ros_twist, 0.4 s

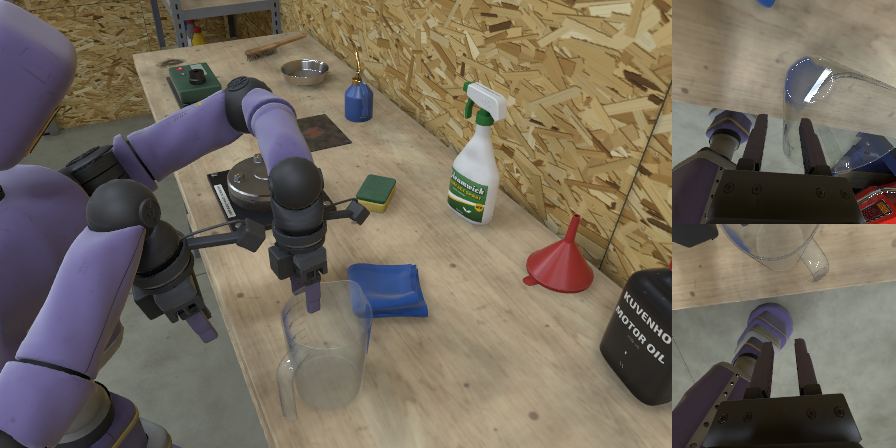R 304 17 194, 19 20 -96, 71 -71 -1, 22. L 366 159 131, 5 -4 -100, 79 -61 6, 34. Camera 608 -323 659, -30 74 -60, 93 37 -1

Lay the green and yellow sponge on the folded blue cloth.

right_twist: {linear: {x: 0.000, y: 0.000, z: 0.000}, angular: {x: 0.00, y: 0.00, z: 0.00}}
right_gripper: {position: 0.022}
left_twist: {linear: {x: 0.000, y: 0.000, z: -0.004}, angular: {x: 0.01, y: -0.02, z: 0.00}}
left_gripper: {position: 0.000}
